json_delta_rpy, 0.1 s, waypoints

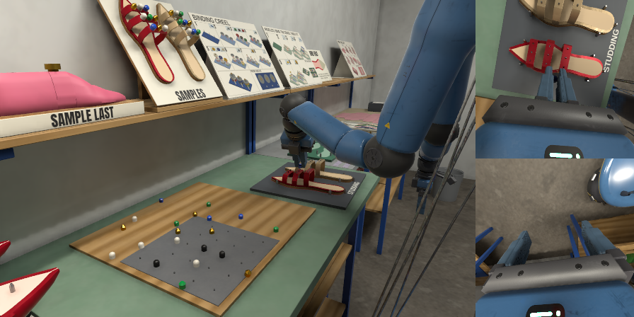R 102 -539 679, 0 0 -100, 0 100 0, 94. L 454 -85 928, 5 -49 -87, -100 -9 -1, 12. Base. Camera 82 894 1243, 51 -81 -28, -85 -53 0

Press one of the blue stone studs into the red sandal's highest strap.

{"right": {"position": {"x": -0.6, "y": 0.1, "z": 0.3}}, "left": {"position": {"x": -17.1, "y": -29.1, "z": -8.0}, "rotation": {"roll": -0.7, "pitch": 0.2, "yaw": -2.8}, "grip": 0.00}, "base": {"forward": -0.6, "left": 0.3, "turn_left": 0.0}}
